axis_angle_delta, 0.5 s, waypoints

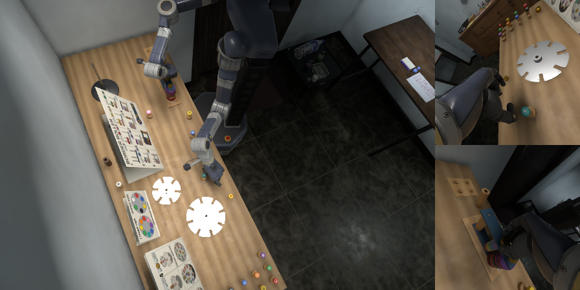R 367 99 138, 0 0 -100, -56 -83 0, 18, tips 15 28 124, 24 61 126, 7 63 125, -10 40 66, -21 39 59. L 153 650 111, 0 0 -100, 64 -77 0, 28, tips 16 -17 107, 16 -77 108, 6 -43 74, -10 -40 66, -21 -39 59. Base. Camera 304 948 1393, -14 -34 -93, -99 6 13

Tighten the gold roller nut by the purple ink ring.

right position: 0.0 0.0 0.0; rotation: 0.01 0.00 -1.00 44.9; gripper: 0.1; thumb: 0.2 1.6 -0.4; index: -0.1 -0.7 -0.3; middle: -0.1 -0.6 -0.3; ring: 0.0 0.0 -0.5; little: 0.1 0.1 -0.5
left position: 0.1 0.0 0.0; gripper: 2.8; thumb: 0.0 0.0 0.0; index: 0.0 0.0 -0.1; middle: 0.0 0.0 0.0; ring: 0.0 0.0 0.0; little: 0.0 0.1 0.0
